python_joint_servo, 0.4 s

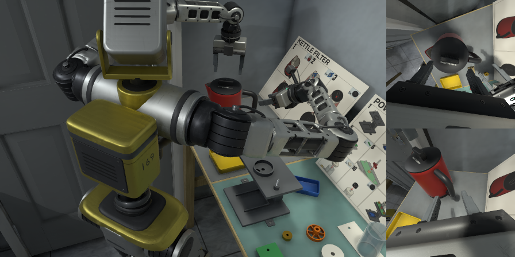R joints 64 48 -71 75 -58 54 -66, 564 -165 142, 24 77 -59, 95 -30 -1, 50. L joints 109 -3 -117 50 -56 82 -117, 542 -9 237, -1 0 -100, 29 -96 0, 80. Torso joints 431. Base. Camera -470 -418 841, 68 37 -63, 48 -88 0
right.servo_j([1.115, 0.830, -1.232, 1.302, -1.018, 0.939, -1.155])
right.gripper.move(0.050)
left.servo_j([1.909, -0.058, -2.050, 0.872, -0.981, 1.439, -2.044])
left.gripper.move(0.080)
torso.move(0.431)
base.move(0.000, 0.000, 0.000)

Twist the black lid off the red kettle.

right.servo_j([1.120, 0.780, -1.256, 1.265, -1.026, 0.917, -1.161])
left.servo_j([1.882, -0.057, -2.062, 0.872, -0.997, 1.412, -2.042])
torso.move(0.432)
